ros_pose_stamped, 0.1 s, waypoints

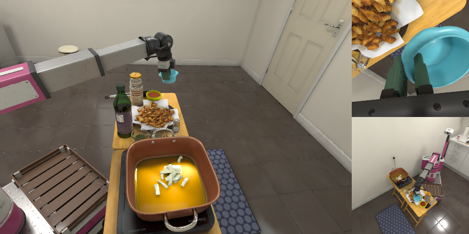R 816 -289 212, 16 -5 -99, 91 41 12, 14. Camera 90 -828 654, 67 42 -61, 58 -81 8
pose: {position: {x: 0.8163, y: -0.2888, z: 0.2124}, orientation: {x: 0.544, y: 0.835, z: 0.021, w: 0.080}}
gripper: {position: 0.0141}

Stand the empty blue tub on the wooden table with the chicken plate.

pose: {position: {x: 0.8830, y: -0.2626, z: 0.1151}, orientation: {x: 0.558, y: 0.823, z: 0.082, w: 0.063}}
gripper: {position: 0.0000}
